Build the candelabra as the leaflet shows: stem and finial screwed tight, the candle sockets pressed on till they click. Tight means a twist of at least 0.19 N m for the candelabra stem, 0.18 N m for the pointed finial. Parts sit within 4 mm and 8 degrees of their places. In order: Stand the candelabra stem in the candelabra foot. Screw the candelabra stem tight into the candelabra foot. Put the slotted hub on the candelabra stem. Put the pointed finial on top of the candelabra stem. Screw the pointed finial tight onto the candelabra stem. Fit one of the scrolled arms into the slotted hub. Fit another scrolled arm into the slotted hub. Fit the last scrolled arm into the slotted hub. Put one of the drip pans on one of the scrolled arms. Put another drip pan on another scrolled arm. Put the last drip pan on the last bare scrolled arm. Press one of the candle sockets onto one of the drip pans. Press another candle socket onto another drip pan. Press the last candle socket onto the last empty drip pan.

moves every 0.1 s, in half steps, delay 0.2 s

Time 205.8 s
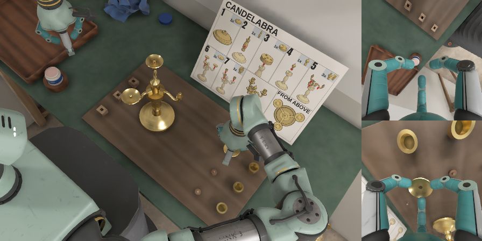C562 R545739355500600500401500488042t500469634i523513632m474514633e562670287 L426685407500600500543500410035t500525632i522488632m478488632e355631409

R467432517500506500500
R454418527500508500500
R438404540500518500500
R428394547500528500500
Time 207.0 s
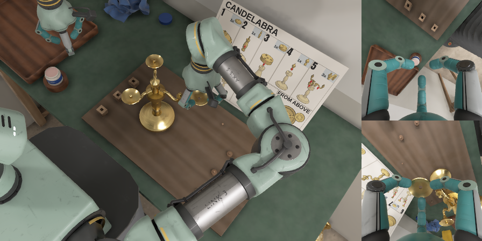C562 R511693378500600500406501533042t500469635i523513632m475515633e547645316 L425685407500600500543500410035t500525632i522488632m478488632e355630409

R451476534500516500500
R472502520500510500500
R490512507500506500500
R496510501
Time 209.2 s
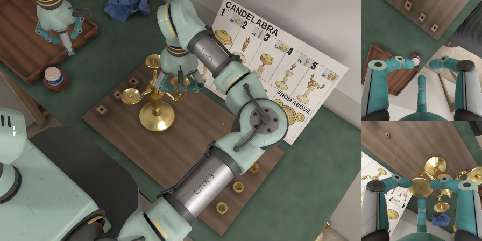C562 R504694380505600500410505543042t500469635i523513631m475515633e541644323 L426685407500600500543500410035t500525632i522488632m478488632e355630409

R500518492
R498516494
R499512496
R499510496i491497495m510498496
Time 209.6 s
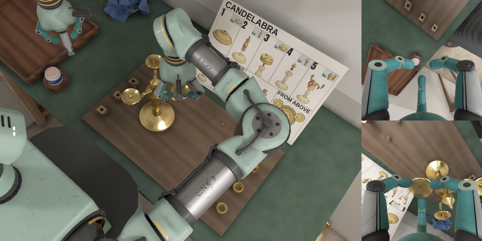C562 R504698378507600500410506543042t500469635i523513631m475515633e542647323 L426685407500600500543500410035t500525632i522488632m478488632e355630409

R499510498
R499512498
hold
hold
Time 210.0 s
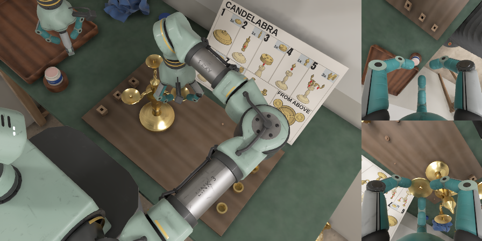C562 R503701378507600500410506543042t500469635i523513631m475515633e542648323 L426685407500600500543500410035t500525632i522488632m478488632e355630409

hold
Rt500502499i493498496m507499497
Rt500501500i497499499m503499499
Rt500499500i501500500m499500500
Rt500497500i502501500m498501500
Rt500496500i503502500m497502501
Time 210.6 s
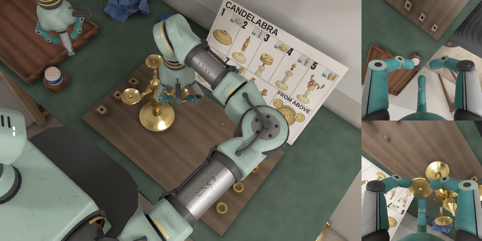C562 R503701378507600500410506543042t500468635i524513631m475515633e542649323 L426685407500600500543500410035t500525632i522488632m478488632e355630409

Rt500496501i504503503m496503504
Rt500494506i508505509m493504508
hold
Rt500497505i505503506
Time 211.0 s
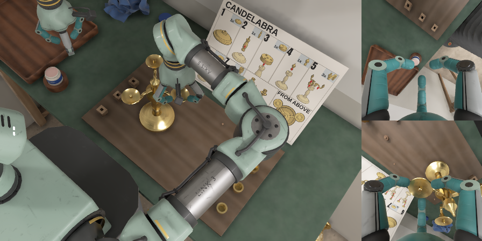C562 R503701378507600500410506543051t500464636i527515633m471517635e542649323 L426685407500600500543500410035t500525632i522488632m478488632e355630409

Rt500500501
Rt500499501
Rt500501499i500501500
hold
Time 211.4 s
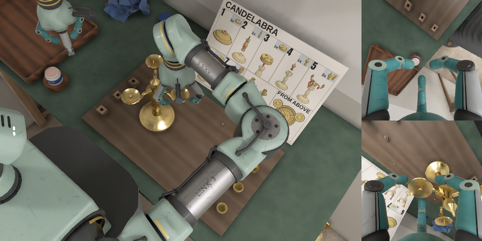C562 R503701378507600500410506543062t500461641i534519641m466520641e542649323 L426685407500600500543500410035t500525632i522488632m478488632e355630409

hold
hold
hold
R499494496
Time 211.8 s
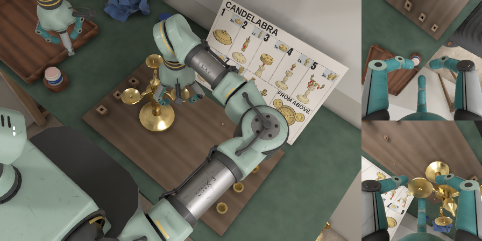C562 R503701378507600500410506543062t500461640i534520641m466520641e542649323 L426685407500600500543500410035t500525632i522488632m478488632e355630409

R499478498
R501458496
R504440486
R512438470501502502500
R528462436501504502500
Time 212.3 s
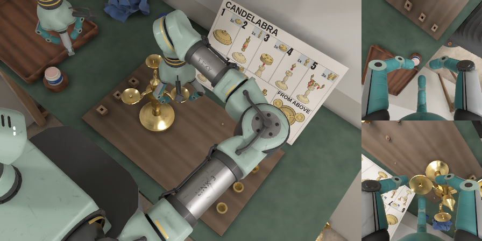C562 R504696378507600500410506543062t500462640i534520641m466520641e542645322 L426685407500600500543500410035t500525632i522488632m478488632e355630409

R544496405501506504500
R553532385499506504500
R558554380499506504500
R558570380499506504500
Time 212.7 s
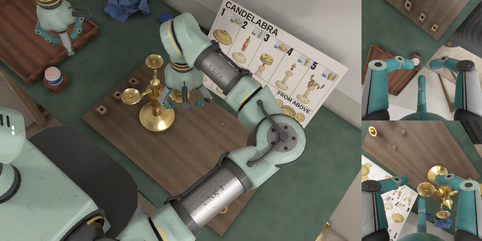C562 R510693365505600500411505546062t500462640i534520641m466520641e551645311 L425685407500600500543500410035t500525632i522488632m478488632e355630409

R556578381499506504500
R556580381
R556578382499504502500
R557580384499506502500
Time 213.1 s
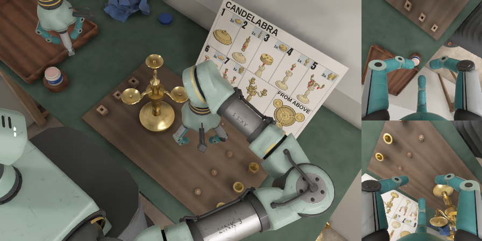C562 R520707345503600500413502549062t500462640i534520641m466520641e562655291 L426685407500600500543500410035t500525632i522488632m478488632e355631409

R554582387499506502500
R550584388499506504500
R547582391501506502500
R542576403501504502500
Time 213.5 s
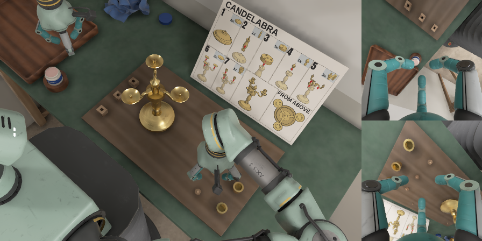C562 R529721326501600500414501551062t500462640i534520641m466520641e567664267 L426685407500600500543500410035t500525632i522488632m478488632e355631409

R536570419
R526556445
R515544465
R507526481
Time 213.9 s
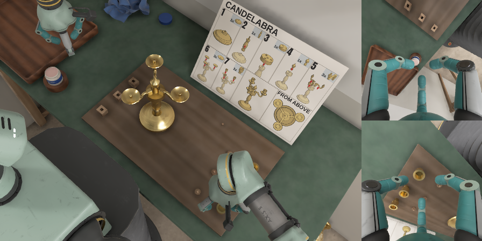C562 R536735310500600500415500553062t500462640i534520641m466520641e565670247 L426685406500600500543500410035t500525632i522488632m478488632e355631409

hold
R501504496
R499500496
hold
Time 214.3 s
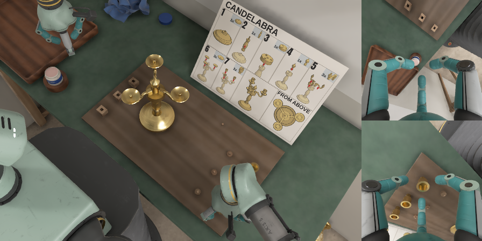C562 R537737309500600500415500553062t500462640i534520641m466520641e565671245 L426685407500600500543500410035t500525632i522488632m478488632e355631409

R499496498
hold
hold
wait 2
R498498501
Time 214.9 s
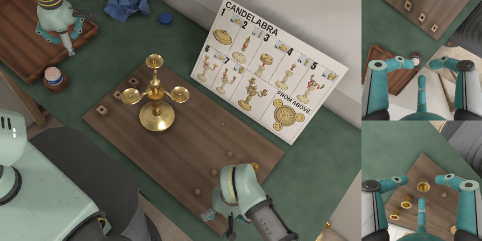C562 R537737309500600500415500553062t500462640i534520641m466520641e565671244 L426685407500600500543500410035t500525632i522488632m478488632e355630409

hold
hold
R498498501
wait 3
R495516505t500504496i496497494m504497494
R493534510t500505494
R494544510i496498494m504498494
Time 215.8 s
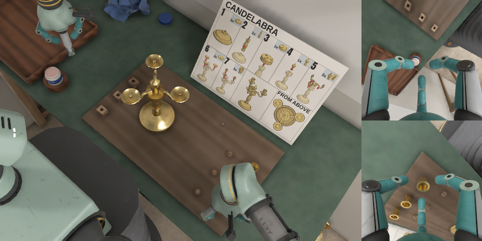C562 R537737309500600500415500553061t500462640i534520641m466520641e565671245 L426685407500600500543500410035t500525632i522488632m478488632e355630409

R497542505i497498496m503498496
R498528501
R498516499t500501499
Rt500502498
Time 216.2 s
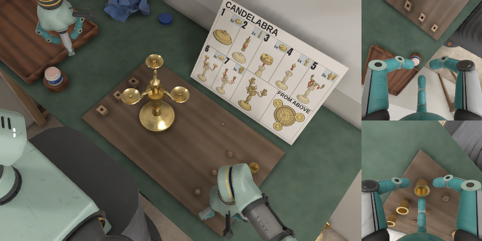C562 R536745311500600500415500553049t500466634i528516633m472516633e564675247 L426685407500600500543500410035t500525632i522488632m478488632e355631409

Rt500501501i497498499m504498499
Rt500505500i491495496m509495496
Rt500501499i499500500m501500500
Ri502502501m497502501
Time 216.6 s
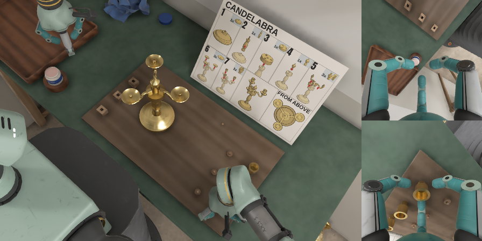C562 R536746311500600500415500553042t500469634i524514631m476514631e564676247 L426685407500600500543500410035t500525632i522488632m478488632e355630409

hold
hold
Rt500507500i493496501m508496501
Rt500510500i490494500m510494500
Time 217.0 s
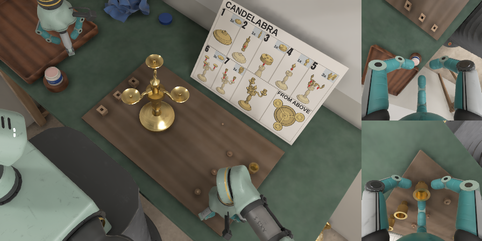C562 R536746311500600500415500553045t500469632i526515632m474515632e564676247 L426685407500600500543500410035t500525632i522488632m478488632e355631409

Rt500512500i490494500m510494500
Rt500510500i491494500m509494500
Rt500503500i500499500m504498500
Rt500498498i497498497m502499498
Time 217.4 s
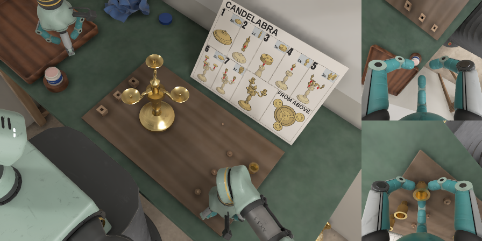C562 R536746311500600500415500553024t500480633i517510633m483510633e564676247 L426685407500600500543500410035t500525632i522488632m478488632e355631409

Rt500502496i491495493m507496494
Rt500507494i486492490m511493491
Rt500508495m512493491
Rm512494493
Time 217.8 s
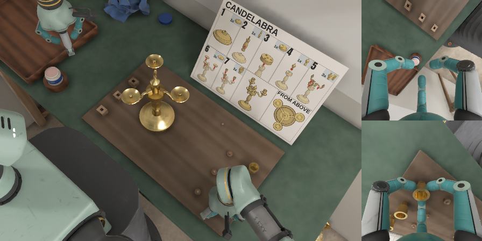C562 R536746311500600500415500553022t500479632i516509632m485508632e564676247 L426685407500600500543500410035t500525632i522488632m478488632e355631409

Ri488492492
hold
hold
R499488498
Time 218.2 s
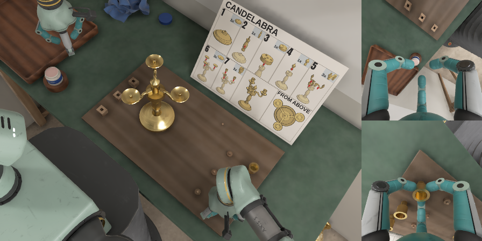C562 R536746311500600500415500553021t500479631i516509632m485508632e564676247 L426685407500600500543500410035t500525632i522488632m478488632e355631409

R499478498
R499466498
R499462496
R499462496
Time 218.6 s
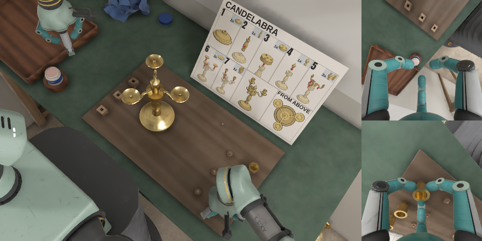C562 R536744311500600500415500553021t500479631i516509632m485508632e564675247 L426685407500600500543500410035t500525632i522488632m478488632e355631409

R499466498
hold
R499488498
hold
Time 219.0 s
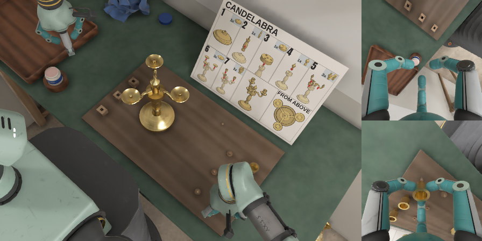C562 R536738311500600500415500553021t500479631i516509632m485508632e565672247 L426685407500600500543500410035t500525632i522488632m478488632e355630409

hold
hold
R498474499
R494446502
R491414511500498500500
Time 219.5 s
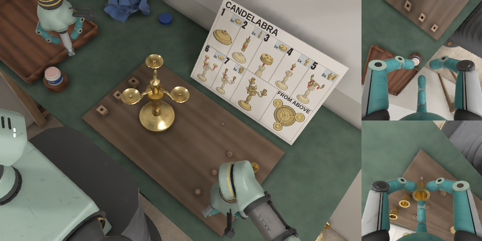C562 R536738310500600500415500553021t500479631i516509632m485508632e565672247 L426685407500600500543500410035t500525632i522488632m478488632e355631409

R485394521
R476380542
R465376560500498500500
R452386582500496500500
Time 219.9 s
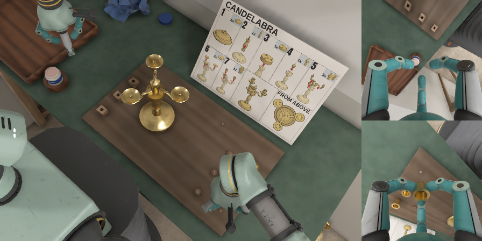C562 R534721314500600500415500552021t500479631i516509632m485508632e566665252 L426685406500600500543500410035t500525632i522488632m478488632e355630409

R442400597t500507496i488491492m511494492
R438420611498494501500
R435434618
R435448624500496500500
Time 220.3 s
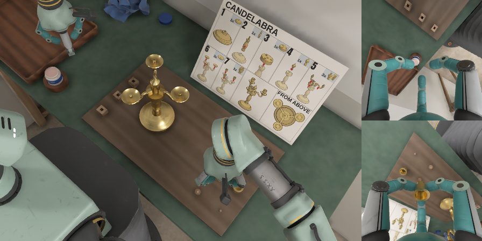C562 R526703330500600500414500550021t500479631i516508632m485508631e566656274 L426685407500600500543500410035t500525632i522488632m478488632e355630409

R432458627
R430462630502496499500
R428462630
R428460630502496499500
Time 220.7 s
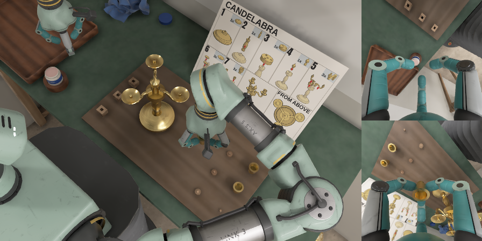C562 R516696349500600499413501549021t500479631i516508632m485507631e558650300 L426685407500600500543500410035t500525632i522488632m478488632e355630409

R426460631
R428460630502496499500
R428462630
R430468628502496501500
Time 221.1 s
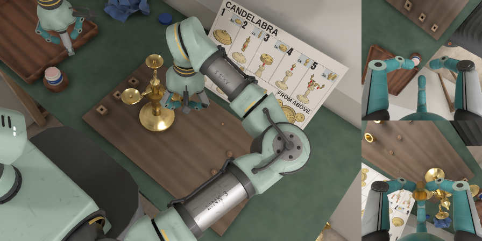C562 R503690372500600499412501547021t500479631i516508632m485507631e543643321 L426685407500600500543500410035t500525632i522488632m478488632e355630409

R432480623502496501500
R441496610502496499500
R454512594
R470524564502498499500
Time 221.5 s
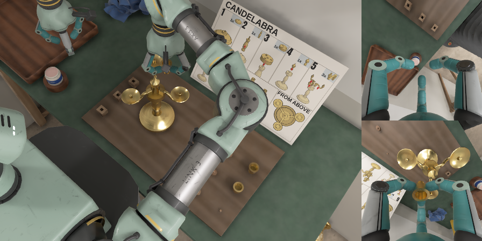C562 R490686397500600499410501544021t500479631i516508632m485507631e523638337 L425685407500600500543500410035t500525632i522488632m478488632e355630409

R483528536
R494522514
R499512504m510493492
hold
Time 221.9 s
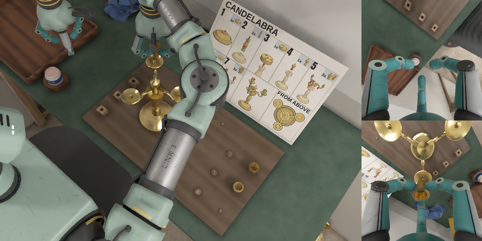C562 R485690406500600499410501544021t500479631i516508632m485507631e514640342 L425685407500600500543500410035t500525632i522488632m478488632e356630409

hold
R499498496502500499500
R499498496
hold
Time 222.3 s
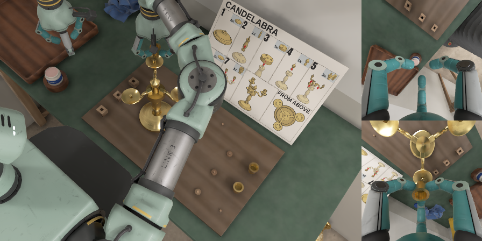C562 R485691407500600499410501544021t500478632i516508632m485507631e513641343 L426685407500600500543500410035t500525632i522488632m478488632e356630409

hold
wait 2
Ri489491492
R500496494
hold
